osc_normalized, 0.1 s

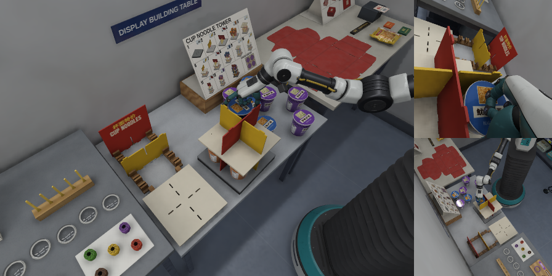R 650 -338 254, 0 0 -100, 99 17 0, 62, tips 13 4 125, 20 35 72, 3 126 120, -10 41 66, -21 39 60. Base. Camera 762 355 975, 3 -60 -80, -100 -5 0

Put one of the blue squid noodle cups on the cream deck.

[0.000, 0.000, 0.000, 0.000, 0.000, 0.000, -0.45, 0.002, 0.019, 0.005, 0.000, 0.000, 0.000, 0.003, -0.017, 0.015, 0.000, 0.000, 0.000, 0.000, 0.000, 0.000, 0.000, 0.000, 0.000]
